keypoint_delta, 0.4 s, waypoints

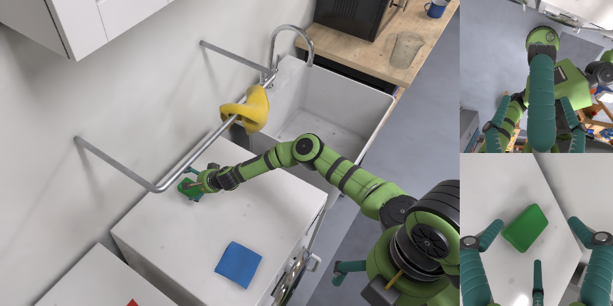R -138 1116 755, -57 72 40, -58 -70 42, 102. L 210 541 168, 0 100 0, -17 0 99, 102. Camera 2033, 0 78 63, 100 0 0

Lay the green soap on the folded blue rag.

R470538522501500500501500500 L500500501
